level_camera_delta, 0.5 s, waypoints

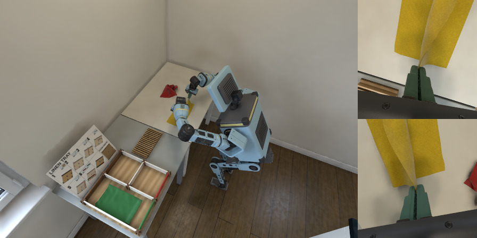R 149 1284 1351, -16 99 7, -90 -17 41, 2. L 22 1282 1097, -16 99 7, 89 17 -41, 2. Base. Camera 2191, 3 77 64, 100 -4 0

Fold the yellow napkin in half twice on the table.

R483519509495500490498 L485520507495500489498
